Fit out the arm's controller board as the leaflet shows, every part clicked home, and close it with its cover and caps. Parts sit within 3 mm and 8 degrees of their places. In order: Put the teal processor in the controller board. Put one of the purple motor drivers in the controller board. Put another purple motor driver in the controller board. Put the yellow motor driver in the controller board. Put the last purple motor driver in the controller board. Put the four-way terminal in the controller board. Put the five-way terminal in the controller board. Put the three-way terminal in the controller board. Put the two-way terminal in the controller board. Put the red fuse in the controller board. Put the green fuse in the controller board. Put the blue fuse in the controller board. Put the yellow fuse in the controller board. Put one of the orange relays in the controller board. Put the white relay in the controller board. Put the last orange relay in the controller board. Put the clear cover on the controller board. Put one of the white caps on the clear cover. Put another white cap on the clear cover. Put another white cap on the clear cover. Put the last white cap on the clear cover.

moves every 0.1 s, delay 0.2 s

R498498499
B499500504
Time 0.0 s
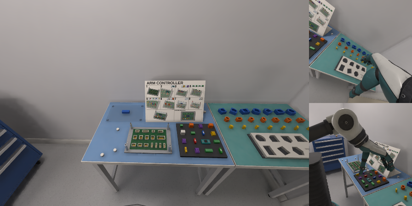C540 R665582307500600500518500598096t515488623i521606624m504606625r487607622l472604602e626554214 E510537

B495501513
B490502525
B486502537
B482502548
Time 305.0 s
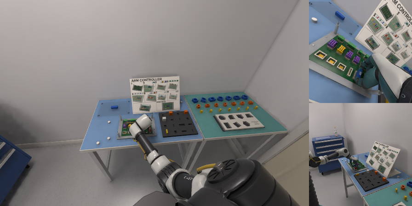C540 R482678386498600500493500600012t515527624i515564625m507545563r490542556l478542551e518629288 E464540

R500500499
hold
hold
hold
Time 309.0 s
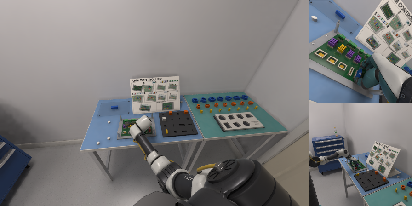C540 R482680386499600500493500600015t516526624i515566626m507545563r489543556l478542551e518629288 E464540

Rt500496500i500505500m499500507r500499504l501498505
Rm499500506
Rt499501500i500499500m500500506r501497504
Rr501498504l500501503
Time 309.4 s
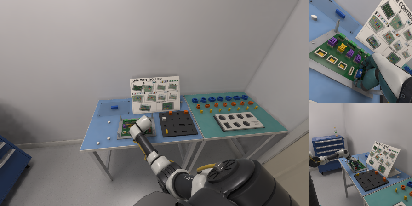C540 R482681385499600500493500600026t515519624i515575626m507544568r490542560l478539554e518629288 E464540

Rt500501500m500500502r500499505
Rm500500501r500500502l500500502
Rr500500502l500500501
R500497499m500500501l500500501
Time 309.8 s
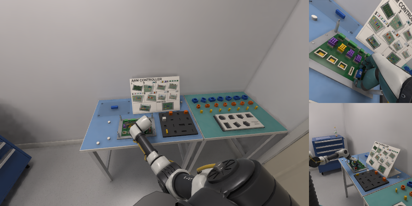C540 R482681386499600500493500600024t515520624i515574626m506544573r490540564l478540558e518629288 E464540

R500495499l501500501
R500493498l501499501
R500487498
R500482499
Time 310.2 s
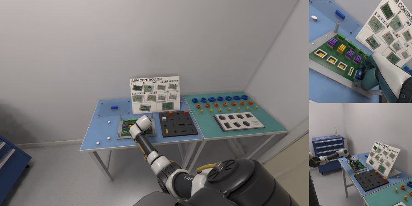C540 R482680386499600500493500600024t515520624i515574626m506544574r490540566l479540559e518629288 E464540

R502477501
R506477504
R513483510500499500500
R520490517
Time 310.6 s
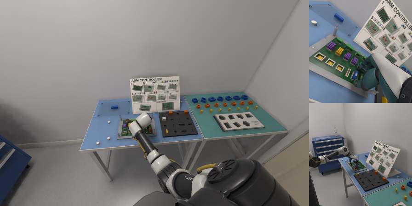C540 R483673386499600500493500600024t515520624i515574626m506544574r490540566l479539560e518630288 E464540

R526494521500499499500
R528495520500499499500
R530497514
R531497508500499500500
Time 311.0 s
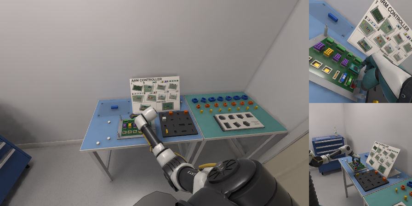C540 R491669393500600500492500600024t515520624i515574626m506544574r490540566l479539560e524628294 E464540

R533498501
R534498496
R532499489
R530500484
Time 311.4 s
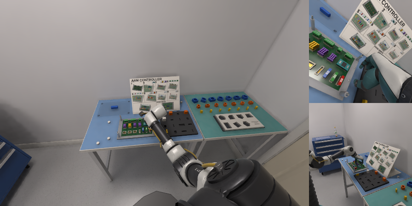C540 R504669396500600500490500600024t515520624i515574626m506544574r490540566l479539560e534627297 E464540

R529502479
R528502477
R526503478
R523504481
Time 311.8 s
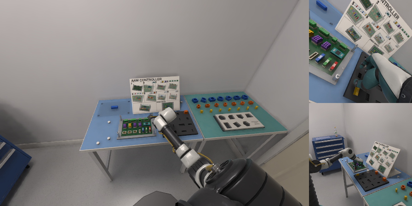C540 R517670389500600500491500600024t515520624i515574626m506544574r490540566l479539560e549628292 E464540

R516508487
R508510493
R502509497
R500506499
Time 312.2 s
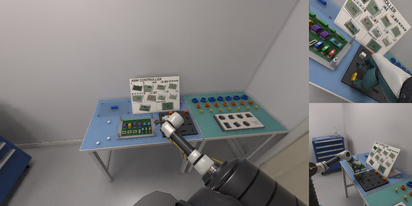C540 R524673383499600500490500600024t515520624i515574626m506544574r490540566l479539560e561627286 E464540

hold
R500500500
hold
R499499499
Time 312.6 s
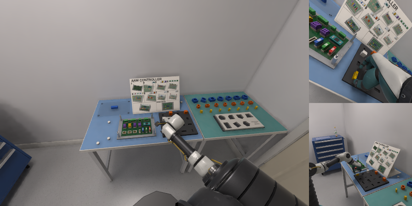C540 R525676383500600500491500600024t515520624i515574626m506544574r490540566l479539560e562627285 E464540

hold
R499500499
R500501499
R500504499
R500506498
R500508499
R500509499
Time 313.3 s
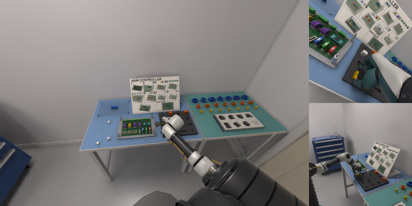C540 R525677383500600500491500600024t515520624i515574626m506544574r490540566l479539560e561627285 E464540

R499508499
R498506499
R499503499
hold
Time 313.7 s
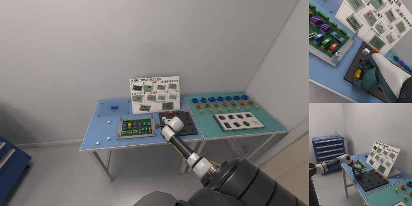C540 R525681382500600500490500600024t515520624i515574626m506544574r490540566l479539560e560628284 E464540

hold
Rt500505500i500494500
hold
Ri500494500
Rt500504500i500494500
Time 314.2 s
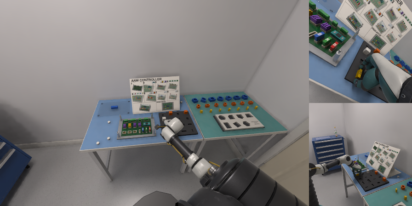C540 R525682382500600500490500600023t515521624i515573626m506544574r490540566l479539560e559628284 E464540

Rt500504500i500494500
Rt500504500i501494500
Rt500504499i501495498r500500499
Rt501511497i502488496m500500498r500500498l500501498
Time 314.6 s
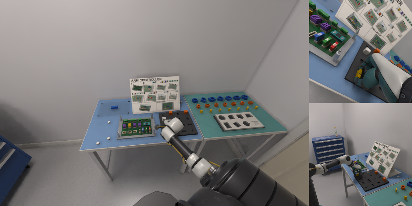C540 R525682382500600500490500600015t515525625i515566626m506544574r490540566l479539560e559628284 E464540

Rt501519494i502482493m500500497r500500497l500500497
Rt502520494i503481494r500500497
Rt502520494m500500497r500500497l501500497
Rm500500497r500500497
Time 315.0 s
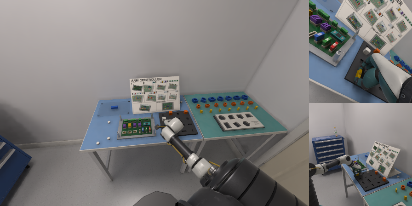C540 R525682382500600500490500600013t515526624i515564625m506544573r490540565l479539558e559628284 E464540

Ri502480493m500500497r500500497l501501498
Rm500500497r500500497l500500498
hold
Rm500500497r500501497l500500498
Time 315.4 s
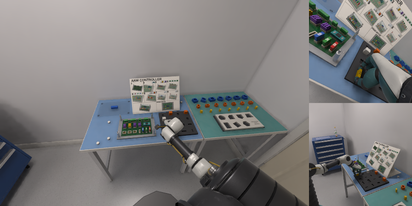C540 R525682382500600500490500600012t515527624i516564625m507544569r491540561l479540555e559628284 E464540

hold
R499499500m500500497
Rr499501499l500501499
hold
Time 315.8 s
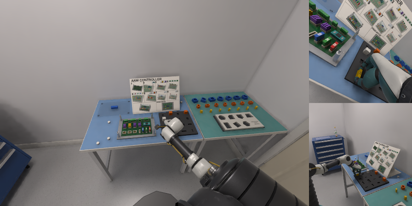C540 R525682382500600500490500600012t515527624i515564625m507544565r491540558l479540552e559628284 E464540

Rm500501499r499501499l500501499
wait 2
R499497500r500502499l500501500
R500495500
R500493500
R501493499
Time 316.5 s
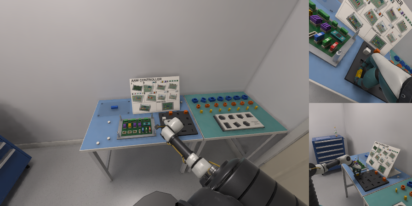C540 R525682383500600500490500600013t515527624i515564625m507545563r490542556l478542551e559629284 E464540

R500493499
R500493499
R499492499
R499491500
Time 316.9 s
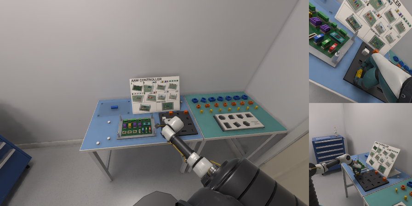C540 R525679383499600500491500600013t515527624i515564625m507545563r490543556l478542551e560628284 E464540

R499486501
R497482503
R492480507
R485482511
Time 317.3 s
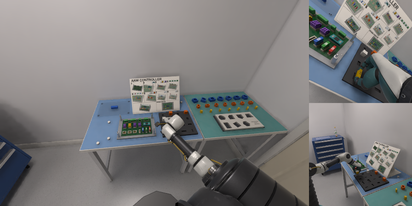C540 R525675383500600500491500600013t515527624i515564625m507545563r490543556l478542551e561627285 E464540

R477487517
R472494521500500499500
R469497523
R468497522
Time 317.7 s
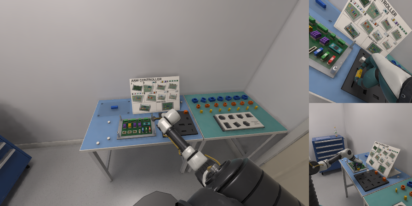C540 R518670389499600500490500600013t515527624i515564625m507545563r490543556l478542551e555627290 E464540

R466497516
R465497508
R463497500
R462497494
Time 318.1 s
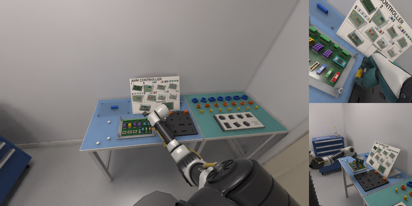C540 R506669397500600499490501600013t515527624i515564625m507545563r490543556l478542551e538627297 E464540

R463499488
R464500485
R465500483
R466500482
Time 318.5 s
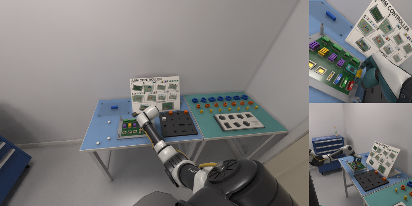C540 R491669394500600500490500600013t515527624i515564625m507545563r490543556l478542551e525627297 E464540

R471504482
R478508485
R488514489
R496516493
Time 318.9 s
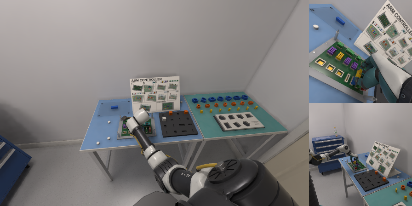C540 R478671388500600500490500600013t515527624i515564625m507545563r490543556l478542551e515627292 E464540

R499513496
R500508498
hold
hold
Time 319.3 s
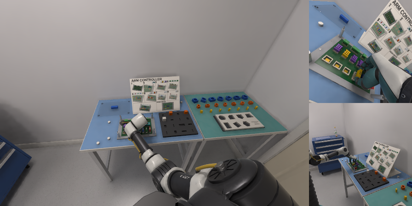C540 R476677386500600500490500600013t515527624i515564625m507545563r490543556l478542551e513628289 E464540

hold
hold
hold
R500498498
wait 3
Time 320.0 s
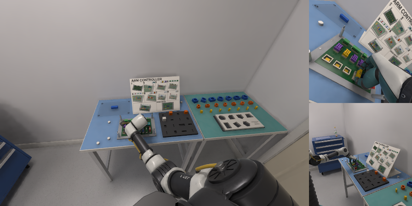C540 R476678386500600500490500600013t515527624i515564625m507545563r490543556l478542551e513628289 E464540

hold
R499498498
R499498498500499501500
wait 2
R500499498
hold
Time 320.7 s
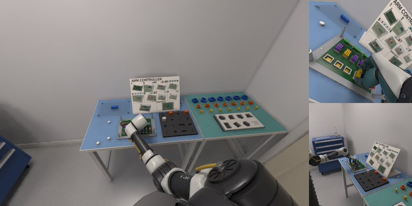C540 R476678385499600500490500599013t515527624i515564625m507545563r490543556l478542551e513628289 E464540

hold
hold
hold
R500499498
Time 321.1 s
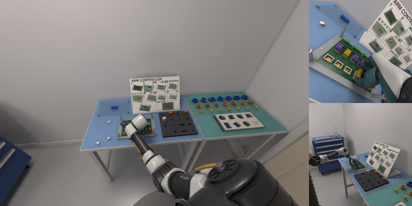C540 R476678385499600500490500599013t515527624i515564625m507545563r490543556l478542551e513628289 E464540

hold
R500500498
hold
R499500498
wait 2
R500499499
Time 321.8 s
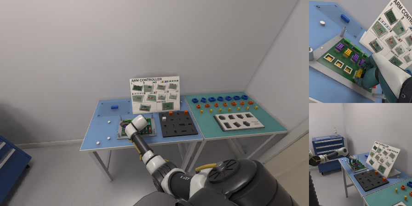C540 R475678385499600500490500599012t515527624i515564625m507545563r490543556l478542551e513628288 E464540

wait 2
R500500499t502528490i505472488
R501503499t502532488i506468486
R501504499t503533487i506467485
R501505498i505468485
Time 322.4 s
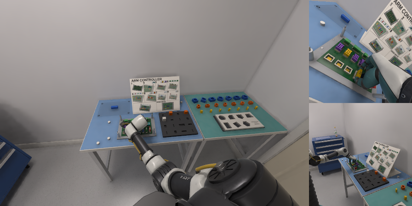C540 R475679385499600500490500599012t515527624i515564625m507545563r490543556l478542551e513628288 E464540

R501505498
R501505498
R501506498
R501506498
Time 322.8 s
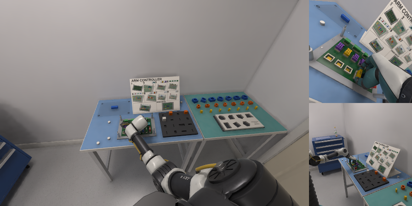C540 R476679385499600500490500599012t515527624i515563625m507545563r490543556l478542551e513628289 E464540

R501507498
hold
R501505498
R501506498
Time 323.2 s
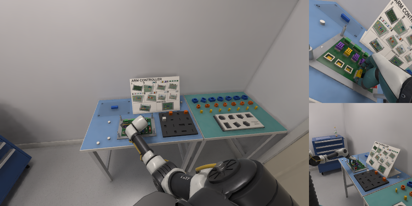C540 R476680385499600500490500599012t515527624i515563625m507545563r490543556l478542551e513628289 E464540

hold
R501507498
hold
hold
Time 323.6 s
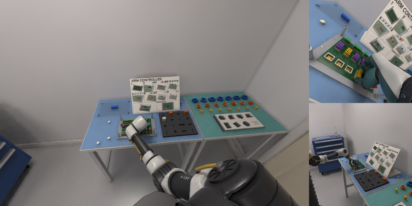C540 R476680386499600500489499599012t515527624i515563625m507545563r490543556l478542551e513628289 E464540

R501508498
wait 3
R501506499
R501504499
R501502499
R501501499
R501500499
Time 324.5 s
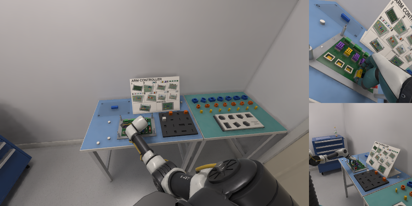C540 R476680386499600500490500599012t515527624i515563625m507545563r490543556l478542551e513628290 E464540

hold
hold
R500498499
hold
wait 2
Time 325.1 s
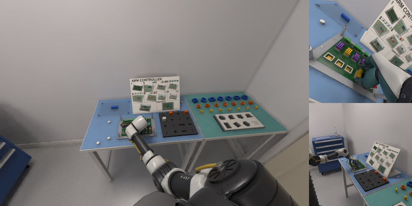C540 R476680385499600500490500599012t515527624i515564625m507545563r490543556l478542551e514628289 E464540

R500498499
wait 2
Rt504534486i506469486
Rt504532487i506470487
Rt502516495i503485495
Rt500499500i500501500
Rt500497500i500502500
Rt500496500i500504500
Rt500493500i500508500m500499503r500498502l500499502
Ri500508500m500499507r500499504
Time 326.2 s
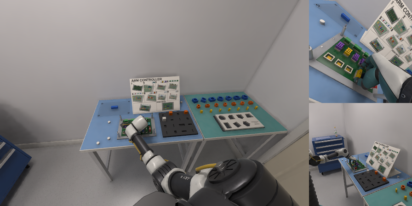C540 R476680385499600500490500599015t515525624i515566625m507545563r490543556l478542551e513628289 E464540

Rt500497500i500505500m500498507r500497504l501498505
Rm500500506r500499506l500499504
Rm500500504r500499503l500500503
Rm499501503r500500502l500500503
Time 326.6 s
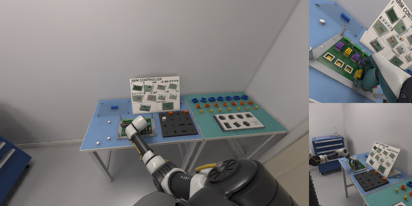C540 R476680385499600500490500599025t515519624i515574625m507543569r490541559l478541554e513628288 E464540

Rr500500502
Rm500500501
Rm500500501r500500502
Rr500500502l501499501
R500497499
